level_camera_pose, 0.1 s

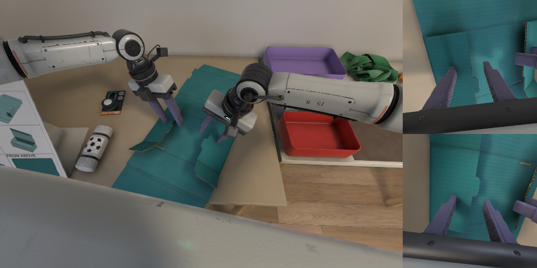R 31 495 312, -28 95 14, -86 -31 40, 54. L -99 493 370, 28 95 -12, 87 -31 -39, 55. Base. Head 12 58. Camera 543, 0 85 53, 100 0 0
R508624328472595514414469540054 L475623342528595488587469461055 B500500500 E500500

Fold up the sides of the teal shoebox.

R507628328469594515415466540054 L477627342531594486586466461054
